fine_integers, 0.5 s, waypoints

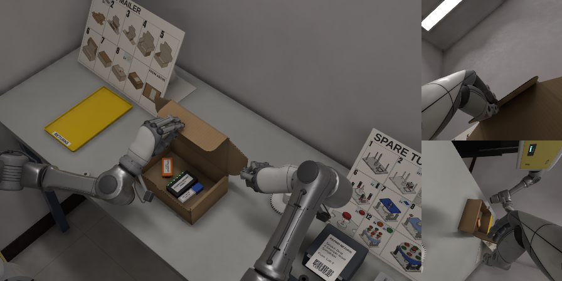R 718 -234 181, 54 62 -57, -75 66 0, 36, tips 14 25 134, 26 76 135, 7 77 135, -11 44 71. L 667 11 219, 97 -1 -24, -24 0 -97, 0, tips 17 -41 134, 23 -56 136, 10 -57 135, -11 -47 60. Base. Camera 61 -630 1202, 49 42 -76, 65 -76 0
71823,-23352,18142,-9222,20226,4796,3554,1433,2472,13398,2560,7627,13526,701,7664,13503,-1121,4401,7084,66701,1084,21939,-13830,13987,-10910,0,1699,-4127,13435,2332,-5588,13595,976,-5690,13453,-1081,-4680,6036,0,0,0

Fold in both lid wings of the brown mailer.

71868,-23372,18107,-9221,20231,4800,3557,1403,2486,13395,2559,7632,13524,698,7641,13522,-1121,4392,7044,66903,1071,21266,-13858,14072,-10846,9,2094,-6294,12638,2317,-4437,13189,573,-4581,12950,-1079,-4617,6046,-2,3,6
